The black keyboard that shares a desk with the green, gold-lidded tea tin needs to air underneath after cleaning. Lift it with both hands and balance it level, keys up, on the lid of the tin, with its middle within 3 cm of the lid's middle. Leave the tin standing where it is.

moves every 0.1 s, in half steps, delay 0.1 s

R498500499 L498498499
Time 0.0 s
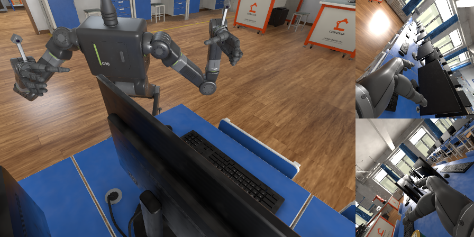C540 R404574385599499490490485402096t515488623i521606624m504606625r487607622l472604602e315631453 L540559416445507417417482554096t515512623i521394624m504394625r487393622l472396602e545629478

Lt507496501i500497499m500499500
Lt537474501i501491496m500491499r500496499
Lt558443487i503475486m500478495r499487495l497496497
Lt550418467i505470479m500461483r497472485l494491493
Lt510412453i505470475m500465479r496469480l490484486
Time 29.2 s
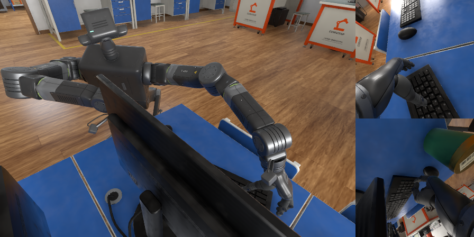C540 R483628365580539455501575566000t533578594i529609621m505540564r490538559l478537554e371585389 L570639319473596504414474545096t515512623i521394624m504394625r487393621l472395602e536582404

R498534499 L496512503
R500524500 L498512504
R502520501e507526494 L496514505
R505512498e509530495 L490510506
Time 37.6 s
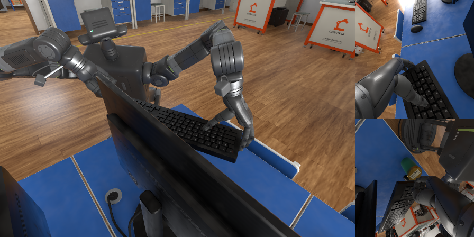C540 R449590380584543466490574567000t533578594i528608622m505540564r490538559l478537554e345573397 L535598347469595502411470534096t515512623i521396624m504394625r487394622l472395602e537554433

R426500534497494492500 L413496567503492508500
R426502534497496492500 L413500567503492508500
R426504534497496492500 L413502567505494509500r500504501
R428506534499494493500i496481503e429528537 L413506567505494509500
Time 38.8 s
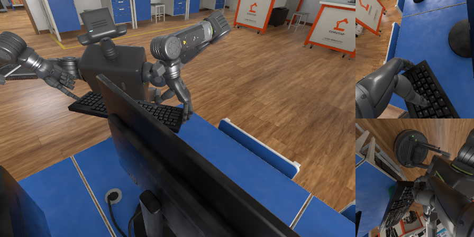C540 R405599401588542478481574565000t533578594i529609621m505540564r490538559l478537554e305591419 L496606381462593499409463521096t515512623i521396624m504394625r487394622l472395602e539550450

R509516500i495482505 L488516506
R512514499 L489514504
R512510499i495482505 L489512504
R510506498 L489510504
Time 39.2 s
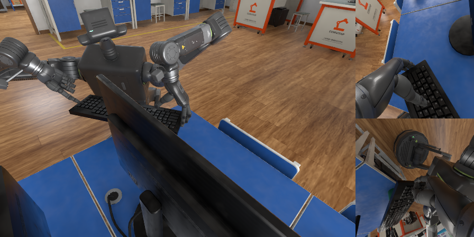C540 R405603401588542479481574565000t533578594i529611621m505540564r490538559l478537554e304593421 L495610381462592499410463521096t515512623i521396624m504394625r487394622l472395602e539550450

R510502498 Lr500503500
L491500505
R510498498499502493500 Lr501502500
Lm499510501
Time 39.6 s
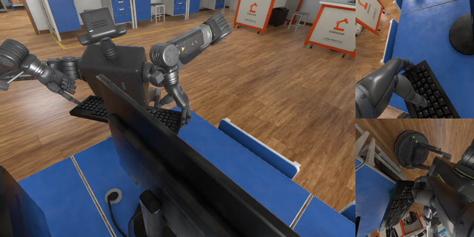C540 R405604401588542479481574565000t533578594i528610621m505540564r490538559l478537554e303594421 L495611381462592499410463521096t515512623i521396624m504394625r487394621l472395602e540551449

Ri496480505
Lr500502501
hold
Lm500509501r500501501
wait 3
Ri497481504
hold
Lr500502500
hold
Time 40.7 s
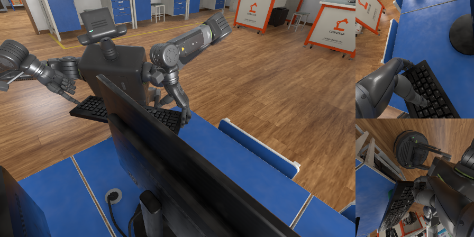C540 R405605401588542479480574565000t533578594i529608622m505540564r490538559l478537554e304594421 L495611381462592499410463521096t515512623i521395624m504394625r488393622l472395602e540551449

L490498502500500504500
Ri496483504
Lr499502501
hold
hold
Ri495484504
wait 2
Ri496485504
Lr500502500
hold
R508496502 L491496505
R505498503 L494496504r501501501
R504498502i496485504 L496498505i500513503
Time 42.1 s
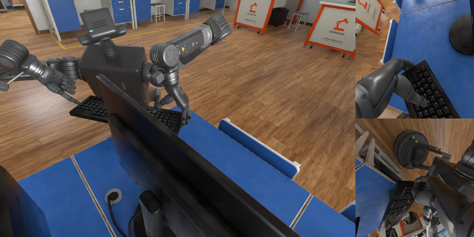C540 R405605401588542479481574565000t533578594i529609622m505540564r490538559l478537554e303594421 L495611381461592499410462521096t515512623i521396624m504394625r487393621l472395602e540551450

R502498501 L496498503m501509501
R499498502i497487504 L498496504
R499498502 L499496502r500499499
R500498504 L499496502i499511502m500506501
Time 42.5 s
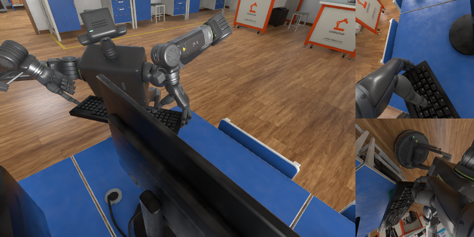C540 R404605401589541479482574565000t533578594i528606623m505540564r490538559l478537554e302595423 L496611381461592499410462521096t515512623i521398625m505397626r488394622l472395602e541552450

R500498504 L501496503
R498498504i498489503 L504496502i499510502m499503500
R496498503i498493502 L504496502i499510502m499501500
R495498502i499495501 L504496500
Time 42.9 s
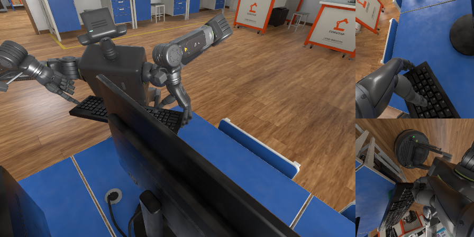C540 R403605402589540478482574564000t533578594i527602624m505540564r490538559l478537554e301596424 L497611381460592499410461521096t515512623i521402626m504400626r488393621l472395602e541552450

R492498503i499498500 L507496499m500497500
R486498507i500499500 L512496497m500495499
R479498508i500501499 L519492498i500504501m500495499
R470494508i502507498 L528484498i501497499
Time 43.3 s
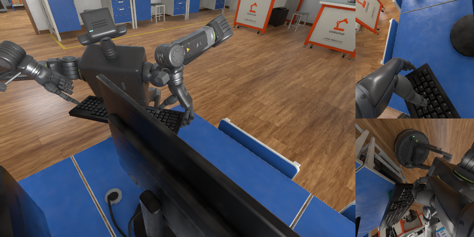C540 R401605402589539478483575564000t533578594i526600625m505540564r490538559l478537554e300596426 L499611381460592499410461521094t515512623i520409627m504397626r488393621l472395602e542553450

R459488507i502509497 L536476499i501487497
R450482507e478500542 L543466503i501486497
R444478506 L547456504i500489497
R446474505 L543452507
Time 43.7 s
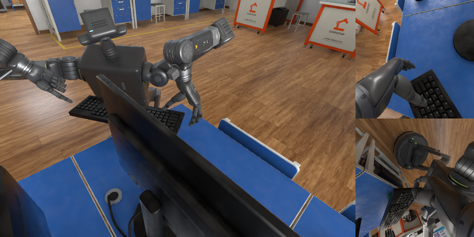C540 R391603404589539477484575564000t533578594i528609622m505540564r490538559l478537554e295597436 L507605380460592499410461521096t515512623i521396625m504394625r488393621l472395602e545557454

R452476504i500501500 L534454507
R466482502 L524464505i500497499
R481490502 L513474504
R493494501 L507486503
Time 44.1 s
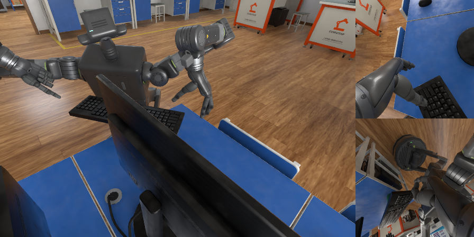C540 R382599404589539478484575564000t533578594i529610621m505540564r490538559l478537554e293598440 L514597381460592499410461521096t515512623i521397625m504394625r488393621l472395602e546557457

hold
L499498502
hold
hold
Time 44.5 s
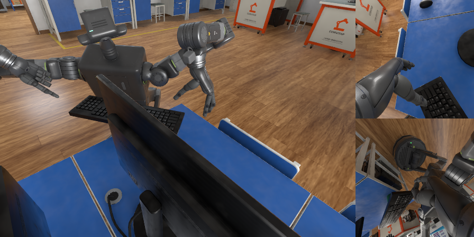C540 R382598404589539478484575564000t533578594i528610622m505540564r490538559l478537554e293598440 L515596381460592499410461521096t515512623i521395625m504394625r488393621l472395602e546557457

hold
R501498503
hold
hold
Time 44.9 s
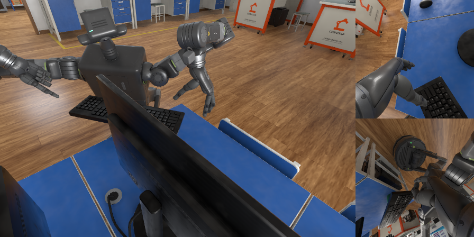C540 R382598404589539478484575564000t533578594i528610622m505540564r490538559l478537554e293598440 L515596381460592499410461521096t515512623i521395625m504394625r488393621l472395602e546557457

hold
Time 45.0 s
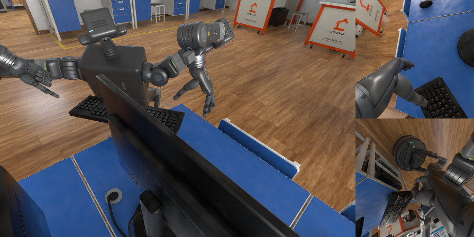C540 R382598404589539478484575564000t533578594i528610622m505540564r490538559l478537554e293598440 L515596381460592499410461521096t515512623i521395625m504394625r488393621l472395602e546557457

hold
hold
hold
hold
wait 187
done
